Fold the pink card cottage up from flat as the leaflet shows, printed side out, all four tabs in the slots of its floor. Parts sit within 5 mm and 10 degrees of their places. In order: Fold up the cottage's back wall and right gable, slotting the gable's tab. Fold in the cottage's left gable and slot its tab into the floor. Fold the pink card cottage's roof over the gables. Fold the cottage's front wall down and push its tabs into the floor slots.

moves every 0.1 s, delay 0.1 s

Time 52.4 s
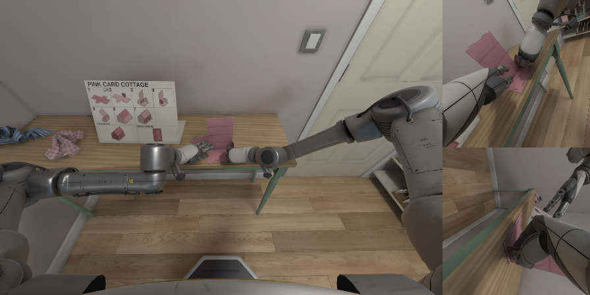C549 R515646370489563577401500485000t517540633i519552634m507549566r489547560e608555323 L475638345507599510441512420039t530395601i529345604m505334610r481343605e372586294 E500549

Rt502534483
Rt502534483
Rt502534483
Rt502534483 Lt500501501i500500501
Rt502534483 Lt496514513i497507508m499513512r501504504
Rt502534483 Lt489547532i492521520m499559526r502534522
Rt502534483 Lt483583533i490531523m500603501r505587515
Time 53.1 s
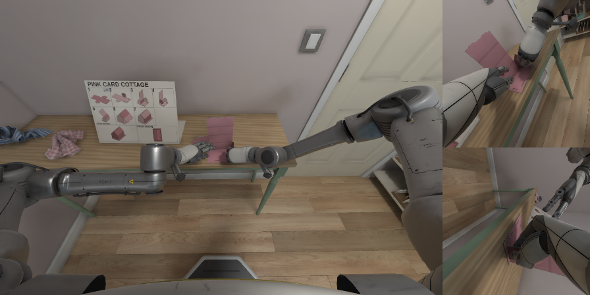C549 R515646370489563577401500485000t517540633i519552634m507549566r489547560e608555323 L475638345507599510441512420040t530399605i528347607m505338614r481344606e372586294 E500549

Rt502534483 Lt484592517i492530518m502593461r507602471
Rt502534483 Li496522511m504550447r506569447
Rt502534483 Lm502513468r503522458
Rt502534483i508464475 Lt498514497
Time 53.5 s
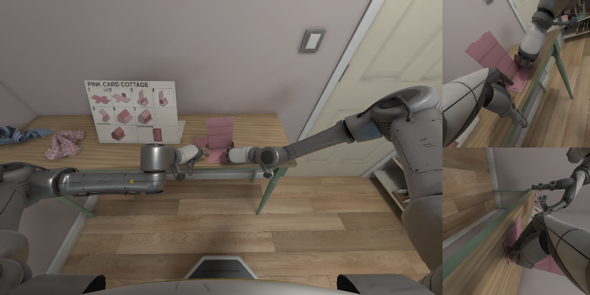C549 R515646370489563577401500485000t517540633i519552634m507549566r489547560e608555323 L475638345507599510441512420063t511496636i517383632m506450591r488455590e372586294 E500549

Rt501534483 Lt499508498m500501497r500500494
Rt501534483 Lr500499496
Rt501534483
Rt501534483 L500499500500501500500t500498500i499505501
